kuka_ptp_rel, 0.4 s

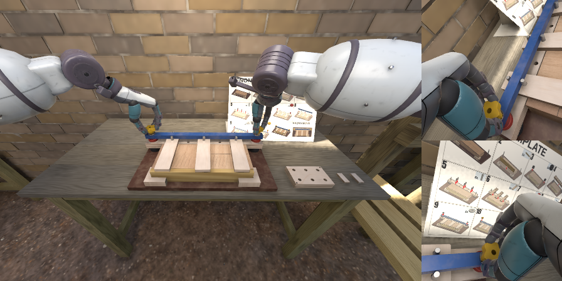R joints 136 39 -90 113 62 -95 94, 763 -98 131, 0 1 -100, 92 -39 0, 24, tips 21 35 153, 31 80 154, 6 79 154. L joints 138 75 -93 115 90 -60 11, 698 325 129, 0 1 -100, -85 53 1, 24, tips 22 -36 152, 30 -81 154, 6 -81 154. Torso joints 278. Camera 263 13 422, 79 12 -60, 15 -99 0

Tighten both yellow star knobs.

R: PTP_REL {A1 -1.86, A2 -6.89, A3 1.74, A4 -6.96, A5 4.56, A6 -17.35, A7 24.69}
R: GRIP(9.3)
L: PTP_REL {A1 -4.71, A2 -3.23, A3 4.50, A4 -9.43, A5 21.02, A6 -5.97, A7 -39.12}
L: GRIP(9.5)
